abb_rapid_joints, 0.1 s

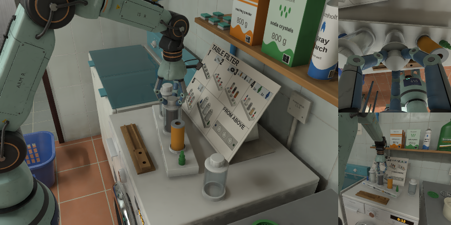R joints -12 14 89 -2 66 140, 475 98 168, 0 0 -100, -60 -80 0, 32, tips 0 -23 146, 23 9 146, -19 15 145. Torso joints 205. Base. Camera 169 -694 659, 29 79 -54, 94 -35 0
MoveAbsJ [-11.8,14.4,89.3,-2.3,66.3,139.6], vmax, fine, tool0;
g_MoveTo 31.7;
Set_thumb [0.0,-23.0,146.2];
Set_index [22.6,9.1,146.2];
Set_middle [-19.3,14.7,145.4];
Set_torso [205.0];
Set_base [0.0,0.0,0.0];

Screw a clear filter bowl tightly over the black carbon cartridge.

MoveAbsJ [-11.9,14.4,89.3,-2.3,66.3,142.6], vmax, fine, tool0;
g_MoveTo 17.1;
Set_thumb [0.0,-8.2,140.2];
Set_index [-0.4,6.1,136.2];
Set_middle [-9.3,-3.3,137.4];
Set_base [0.0,-0.1,0.0];
